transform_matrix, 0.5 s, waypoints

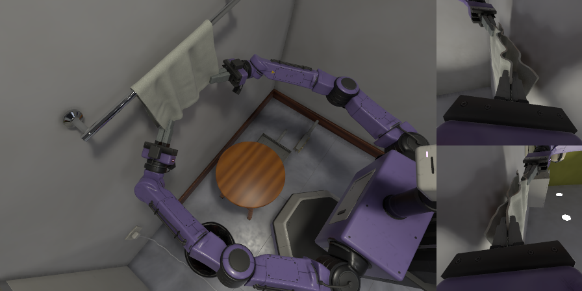R 722 -12 984, 30 89 34, -95 32 0, 7. L 715 211 990, 34 -88 34, 93 36 0, 7. Camera 330 378 1642, 30 -28 -91, -78 -63 -6
right matrix: 0.109 -0.946 0.304 0.722 0.323 0.323 0.890 -0.012 -0.940 0.001 0.341 0.984; gripper: 0.007
left matrix: 0.126 0.932 0.341 0.715 -0.319 0.364 -0.875 0.211 -0.939 0.002 0.343 0.990; gripper: 0.007

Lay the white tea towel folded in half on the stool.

right matrix: -0.377 -0.924 0.071 0.618 0.265 -0.034 0.964 -0.036 -0.888 0.382 0.257 0.994; gripper: 0.000
left matrix: -0.364 0.923 0.123 0.611 -0.288 0.014 -0.957 0.192 -0.885 -0.384 0.261 0.995; gripper: 0.000
